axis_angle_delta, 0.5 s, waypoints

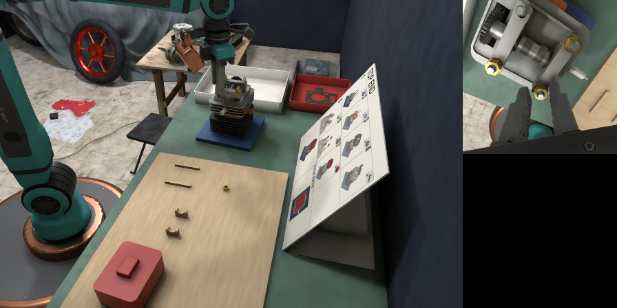R 597 46 959, -1 0 -100, 34 -94 0, 21. Camera 543 -861 1442, 8 77 -63, 100 -10 0

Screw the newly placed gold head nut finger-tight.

position: 0.0 -0.1 0.0; rotation: 0.01 0.00 1.00 55.4
